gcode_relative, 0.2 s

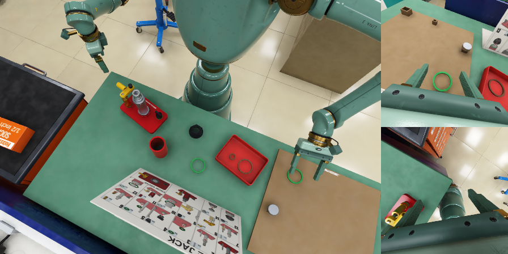R 389 -310 133, 0 0 -100, -60 -80 0, 110. L 312 583 74, 74 27 -62, 35 -94 0, 76. Base. Camera 660 321 853, -30 -21 -93, -58 81 1

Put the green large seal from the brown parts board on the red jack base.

T2 G91 G1 X-0.2 Y-0.4 Z-1.6
